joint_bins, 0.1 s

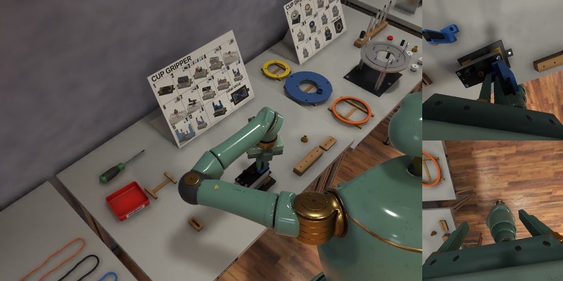R joints 141 84 -111 131 -119 130 -129, 330 -360 233, -1 0 -100, -77 -64 0, 110. L joints 82 57 -71 126 -137 123 19, 397 235 125, 0 0 -100, -10 -100 0, 8. Torso joints 305. Base. Camera -325 598 1184, 62 -17 -76, -26 -97 0

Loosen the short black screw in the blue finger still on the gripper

128 128 128 128 128 128 128 255 129 128 127 128 128 129 130 0 128 128 128 128
